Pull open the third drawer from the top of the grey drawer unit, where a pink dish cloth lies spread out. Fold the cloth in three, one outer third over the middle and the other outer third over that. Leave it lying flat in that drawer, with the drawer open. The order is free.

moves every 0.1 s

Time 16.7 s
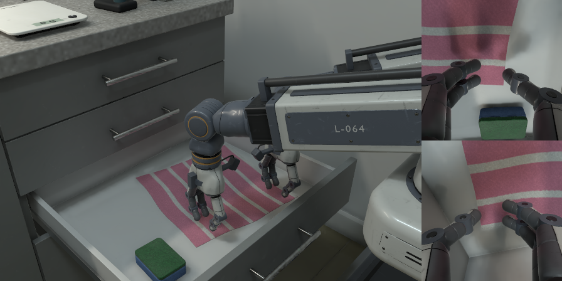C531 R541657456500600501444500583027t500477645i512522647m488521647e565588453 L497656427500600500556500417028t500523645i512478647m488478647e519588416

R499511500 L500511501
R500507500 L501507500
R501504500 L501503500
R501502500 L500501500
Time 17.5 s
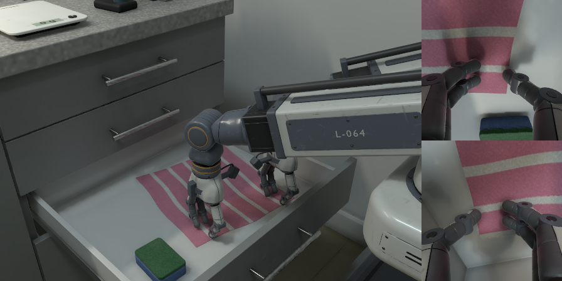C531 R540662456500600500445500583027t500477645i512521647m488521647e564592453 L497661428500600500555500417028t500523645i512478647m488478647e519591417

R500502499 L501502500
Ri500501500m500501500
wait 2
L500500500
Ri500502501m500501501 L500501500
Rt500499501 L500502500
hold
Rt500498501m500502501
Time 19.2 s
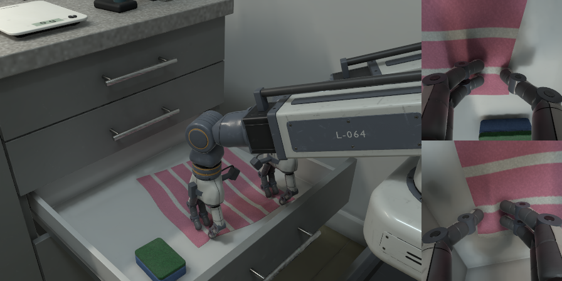C531 R540662456500600500445500583020t500481646i512518646m488518646e564593453 L497662428500600500555500417019t500519645i512483646m488483646e519592417

Ri500496500m500495500 Lt500496500i500504500m500505500
Rt500506499i500496500 Lt500496500i500504500
R499501501t500506499i500496500m500495500 L500502500t500496500i500504500m500505500
Ri500496500m500495500 Lt500496500i500504500m500504500
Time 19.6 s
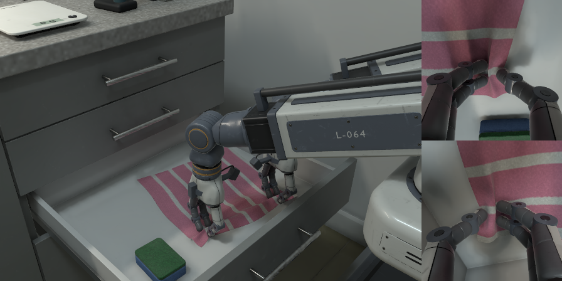C531 R540662456500600500445500583011t500486645i512514646m488513646e564593453 L497662428500600500555500417011t500515645i512487646m488487646e519592417

R500501500t500504500i500496500 Lt500497501i500504501m500504501
Rt500504500i500496500m500496500 Lt500497501i500504501m500504501
Ri500496501m500496501 L501501500t500497501i500504501m500504501
R500502500t500504500m500496500 Lt500496500i500505500m500505500
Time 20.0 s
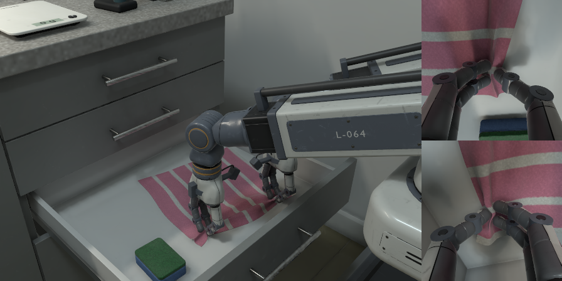C531 R540662456500600500445500583001t500490645i512509646m488507646e564593453 L498662428499600500555500417002t500511646i512492647m488492647e519592417

Rt500505500i500496500m500496500 Lt500495500i500506500m500506500
Ri500495500m500495500 Lt500494500i500506500m500507500
R501502500t500505500 Lt500495500i500506500
Rt500505500i500495500m500495500 Lt500497499i500503499m500503499
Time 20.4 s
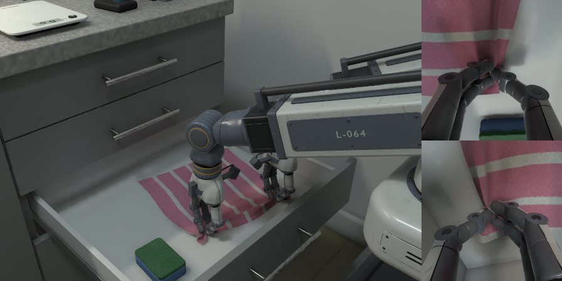C531 R540662456500600500445500583000t500493646i512506647m488505647e564592453 L498662428499600500555500417000t500508647i512495648m488496648e519592417

R501502500t500501500i500494500m500499500 Lt500492497i500507497m500507497
Rt500504498i500497498m500496498 Lt500487494i500511495m500511495
R501502500t500509496i500493497m500492497 L500502500t500486494m500512495
Rt500513494i500491496m500490496 Li500511495
R500501500t500514493i500490495m500489495 Lm500510495
L501501500
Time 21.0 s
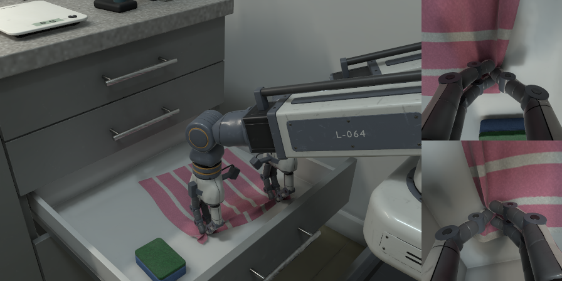C531 R540662456500600500445500583000t500493646i512505647m488505647e564592453 L498662428500600500555500417000t500507646i512496647m488498647e519592417

R500502499
Ri500490496 L501502501
R499501499
L501502501
R499502499
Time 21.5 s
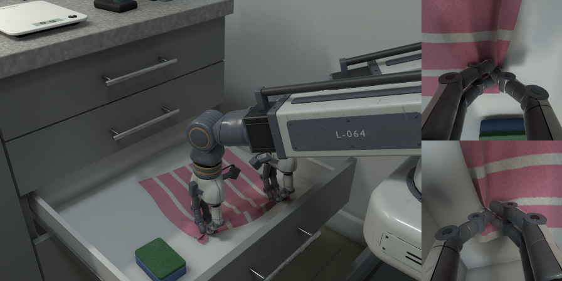C531 R540662456500600500445500583000t500493646i512505647m488505647e563592452 L498662428500600500555500417000t500507646i512496647m488498647e519592417

hold
L501502500
hold
hold
R500501500
hold
hold
R500502500 L501501500
hold
L501502500
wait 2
R500499500 L500499500
R499496500 L500496501500500499500
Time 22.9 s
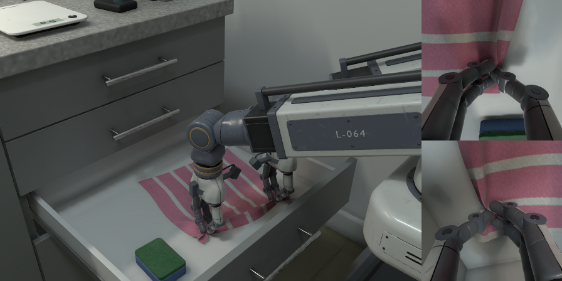C531 R540661456500600500445500583000t500493646i512505647m488505647e563592452 L498662428500600500555500417000t500507646i512496647m488498647e519592417

R499491500 L501490501
R500485500 L501485501
R500483500 L500482501
R499484501 L500483501
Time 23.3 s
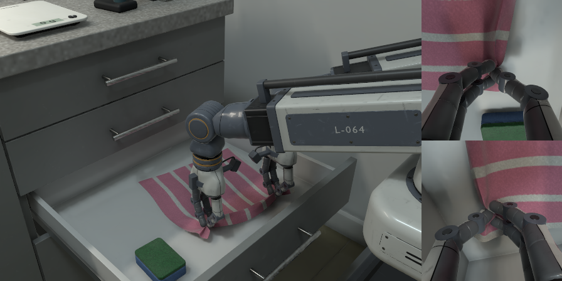C531 R539656456500600500445500583000t500493646i512505647m488505647e563588452 L498656429500600500555500417000t500507646i512496647m488498647e519587417

R499488501 L501487501
R500492500 L500492501
R500495500 L500496500
hold
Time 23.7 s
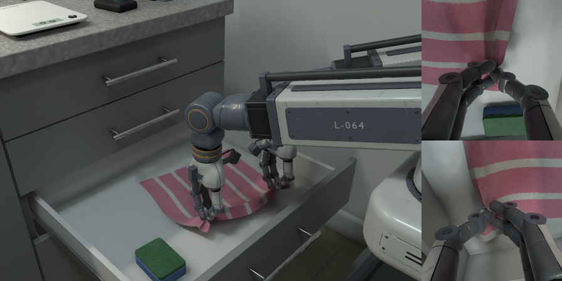C531 R539653456500600500445500583000t500493646i512505647m488505647e563585453 L498653429500600500555500417000t500507646i512496647m488498647e519585418

hold
hold
R501496499499499500500 L502495498500498500500
R501491499499497500500 L504490495500496500500
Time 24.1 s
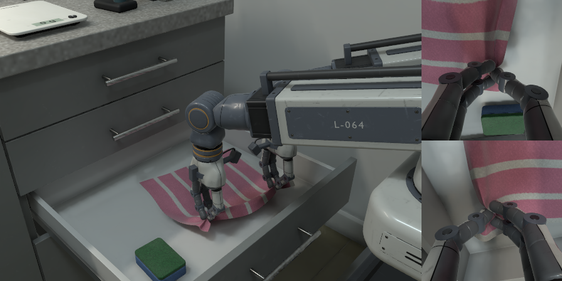C531 R539652456500600499444501583000t500493646i512505647m488505647e563585453 L498652428500600500557500418000t500507646i512496647m488498647e520584417

R501483498500495500500 L507483491499494499500
R501477497500492500500 L510477488498492497500
R502474497500491500500 L511474486497491495500
R501475497500491500500 L511475486496491494500
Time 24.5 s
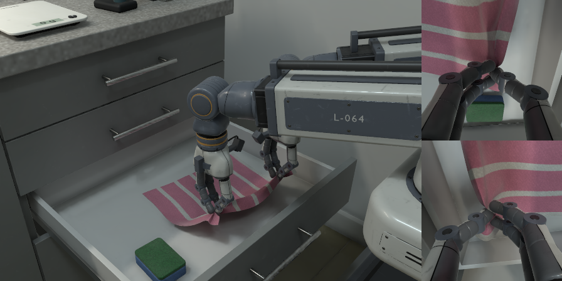C531 R539643455500600499436501577000t500493646i512505647m488505647e564578452 L502643424505600498565495424000t500507646i512496647m488498647e521577414

R501481498500493500500 L508481489497493494500
R501488498500496500500 L505488493498496496500
R500494499500498500500 L502494497
L501497499
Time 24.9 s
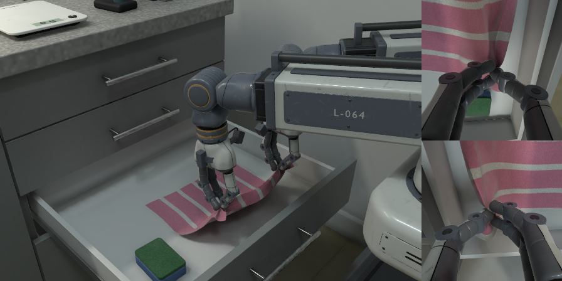C531 R539638454500600500430500572000t500493646i512505647m488505647e564573451 L504638420511599495570489429000t500507646i512496647m488498647e521573413

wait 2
R501499500
R501500500 L500500500
R501503500 L500503501
R501507499501501501500 L500508501500501500500
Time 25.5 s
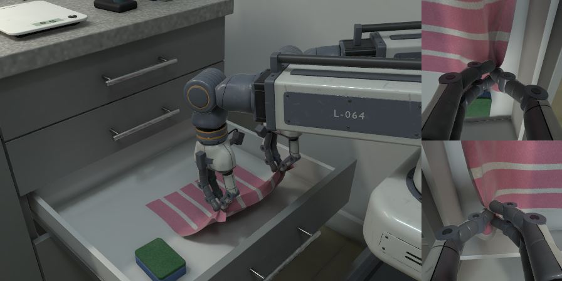C531 R539639454500600500430500572000t500493646i512505647m488505647e564574451 L504639421511599495569489429000t500507646i512496647m488498647e520574413

R502515498501502501500 L499516501501503501500
R502522498500503500500 L498523502502503503500
R500527502500504500500 L496526505503503505500
R497527506500503500500 L493527508503503507500
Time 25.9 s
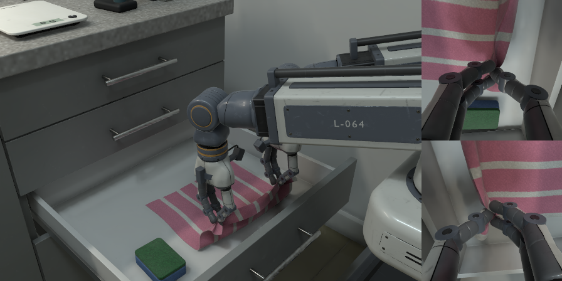C531 R540648454500600500433500575000t500493646i512505647m488505647e564581451 L503648422507600497567493426000t500507646i512497647m488498647e521581413

R492523510 L490523511503502506500
R488517514 L488517514502501504500
R487513515 L487514515
R488511515 L488511515
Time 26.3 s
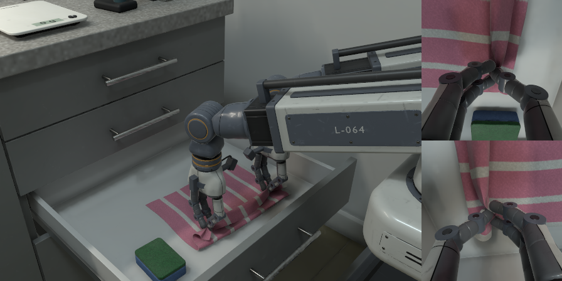C531 R534657460500600500434500575000t500493646i512505647m488505647e559588456 L497658428501600499565499424000t500507646i512497647m488498647e519588416

R491507511 L491507512501500501500
R495503507 L494504508
R498501503 L497501503
R499500501
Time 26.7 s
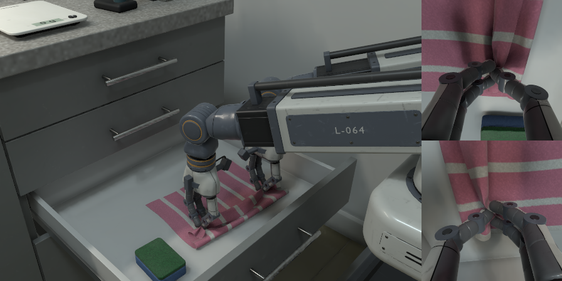C531 R532659463500600500434500575000t500493646i512505647m488505647e556591459 L495660431500600500565500424000t500507646i512497647m488498647e516590420

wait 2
Rt500513494i500491496 Lm500509495
Rt500506496i500497497m500496497 Lt500494496i500503497m500502497
Rt500494499i500508499m500508499 Lt500507498i500491499m500489499
Rt500485500i500516500m500516500 Lt500515499i500484499m500484499
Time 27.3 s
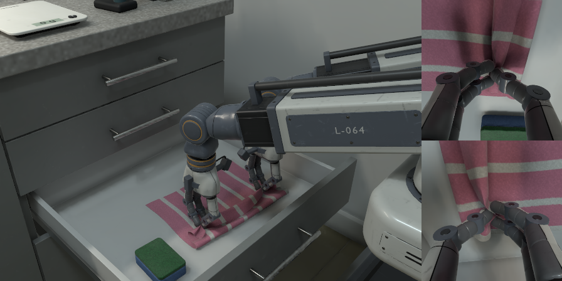C531 R532659463500600500434500575000t500493645i512506646m488506646e556591458 L495659431500600500565500424000t500507645i512495646m488497646e516590419

Rt500483500i500517500m500518500 Lt500517500i500481500m500481500
Rm500513500 Lt500512501i500487501m500486501
Rt500495500i500505500m500506500
Lt500501500m500497500
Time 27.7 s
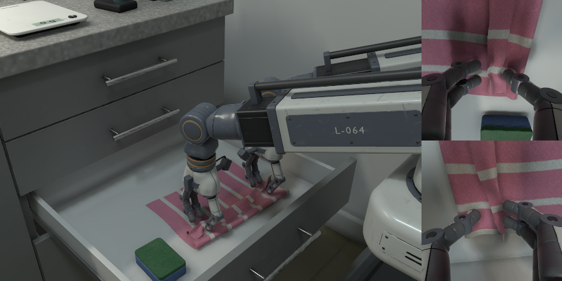C531 R532659463500600500434500575028t500477645i512522646m488522646e556591458 L495659431500600500565500424028t500523645i512478647m488479647e516590419

hold
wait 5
R501499500500501500500 L500499500
R500501501 L499502501
R498503503 L498504502
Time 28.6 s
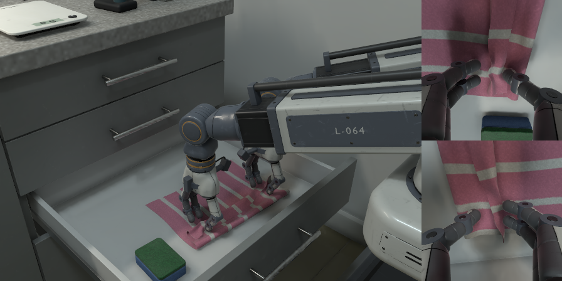C531 R532660464500600500435500576028t500477645i512522646m488522646e556591459 L494660431500600500565500424028t500523645i512478647m488478646e516591420

R494503507 L495502506
R492500510 L492500509
R491499511 L491499511
R491499511 L491498511
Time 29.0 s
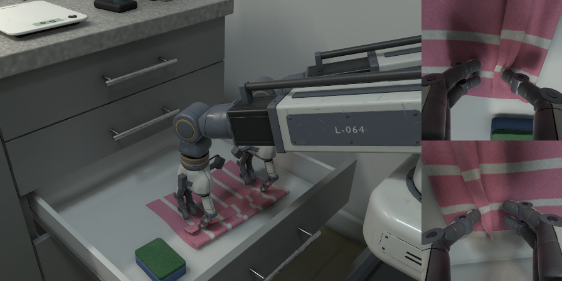C531 R528660468500600500435500576028t500477645i512522646m488522646e552592462 L491661435500600500565500424028t500523645i512478647m488478646e512592423

R491499511 L491498511
R491498511 L491499511
R491499511 L491499512500500500500
R491499511 L491499511
